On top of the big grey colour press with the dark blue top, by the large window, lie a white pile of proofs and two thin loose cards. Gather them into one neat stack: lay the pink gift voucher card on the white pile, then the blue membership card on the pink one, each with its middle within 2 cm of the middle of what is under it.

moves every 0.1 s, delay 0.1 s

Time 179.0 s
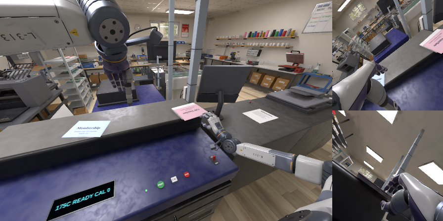C532 R560612396464542583481409537031t515524624i521570625m504571625r488571621l473572609e626582287 L467541340500600500535500406096t515512623i521394624m504394625r487393622l472396602e410504265 E480532

R498506499496499500500
R498504499
hold
hold
hold
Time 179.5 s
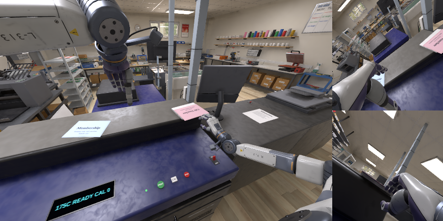C532 R559615396463545581481411541031t515524624i521570625m504571625r488571621l473572609e626582287 L467541340500600500535500406096t515512623i521394624m504394625r487393622l472396602e410504265 E480532

R500500501
R499500502
R499500502
R499500503
R497500504
R496500504
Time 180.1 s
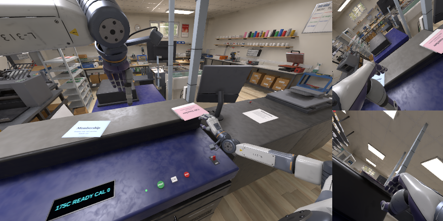C532 R559615397463545581481411541031t515524624i521570625m504571625r488571621l473572609e625584287 L467541340500600500535500406096t515512623i521394624m504394625r487393622l472396602e410504265 E480532

R496500504
R496500505
R496500505
R497500505
R498500505
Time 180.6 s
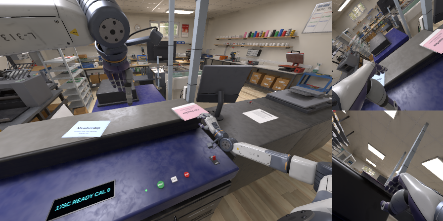C532 R557615399463545581481411541031t515524624i521570625m504570625r488571621l473572609e624586288 L467541340500600500535500406096t515512623i521394624m504394625r487393622l472396602e410504265 E480532

R497499506
R497499506
R497500506
R497501505
R496501505
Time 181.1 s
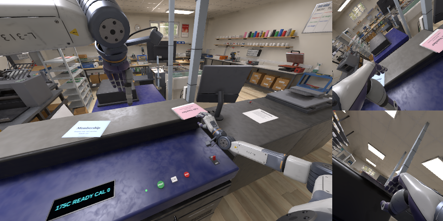C532 R555614402463545581481411541031t515524624i521570625m504570625r488571621l473572609e622589290 L467541340500600500535500406096t515512623i521394624m504394625r487393622l472396602e410504265 E480532

R496501505
R496500505
R497500504
R498500503
R499500502
